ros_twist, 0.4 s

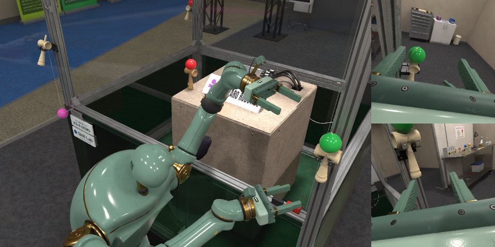R 701 165 1089, 65 74 15, 75 -66 1, 59. L 600 277 1316, 98 -17 -10, -17 -98 0, 97. Camera 881 -579 1798, -51 66 -54, 79 61 0

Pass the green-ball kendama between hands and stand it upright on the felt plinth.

right_twist: {linear: {x: 0.023, y: 0.193, z: -0.004}, angular: {x: 0.10, y: -0.06, z: 0.19}}
right_gripper: {position: 0.063}
left_twist: {linear: {x: -0.001, y: 0.000, z: 0.001}, angular: {x: 0.00, y: 0.00, z: 0.00}}
left_gripper: {position: 0.097}
